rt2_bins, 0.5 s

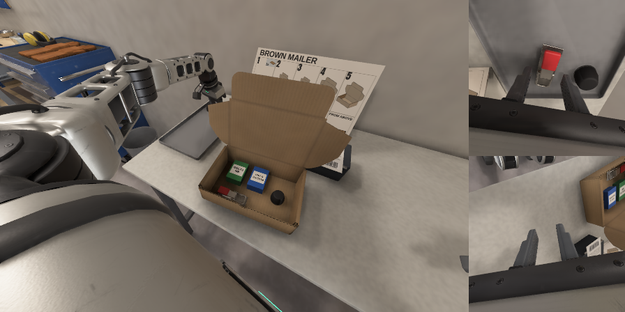R 330 -225 1010, -2 49 -87, -5 87 49, 30. L 585 487 893, 23 -4 -97, 18 98 0, 47. Base. Head 36 48. Camera 104 46 1285, 54 39 -74, 59 -81 0

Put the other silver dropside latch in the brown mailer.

0 128 128 128 128 128 128 185 131 129 111 128 128 128 146 128 128 128 128 128
